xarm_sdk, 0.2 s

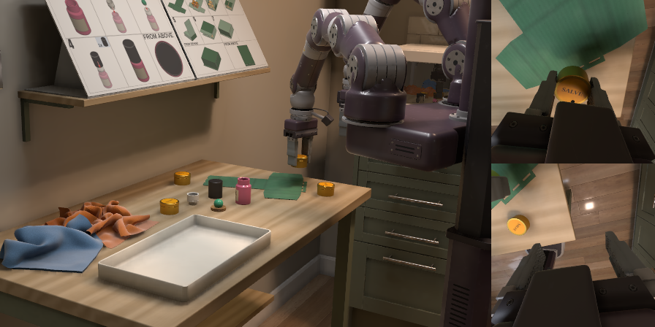R 449 -239 166, 0 1 -100, 28 -96 -1, 94. L 510 -84 83, 0 0 -100, 1 -100 0, 48. Base. Camera -787 1353 560, 71 -66 -25, -68 -73 3
right.set_servo_cartesian([448.9, -239.2, 165.8, -179.7, -0.1, 16.1])
right.set_gripper_position(850)
left.set_servo_cartesian([510.0, -84.1, 83.2, -179.8, 0.0, 0.5])
left.set_gripper_position(433)
base.move(0.0, 0.0, 0.0)

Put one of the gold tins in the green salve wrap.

right.set_servo_cartesian([448.5, -238.8, 166.0, -179.7, -0.2, 16.1])
left.set_servo_cartesian([509.5, -83.7, 83.4, -179.8, 0.0, 0.5])
left.set_gripper_position(272)
base.move(30.8, -35.4, 4.6)
